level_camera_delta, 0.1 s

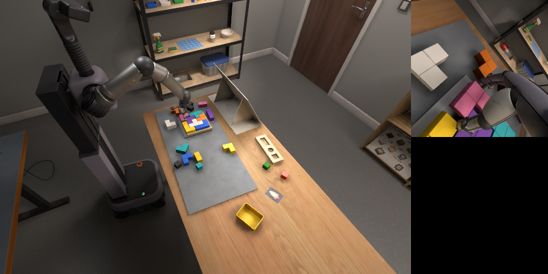R -154 944 983, 10 97 -24, -36 26 90, 67, tips 12 -1 104, 20 78 105, 6 79 105, -8 34 55. Base. Camera 1820, -1 76 65, 100 1 0

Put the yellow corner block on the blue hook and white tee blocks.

R503500491500500500499t500500500i500500500m500501500r500500499 B500500500
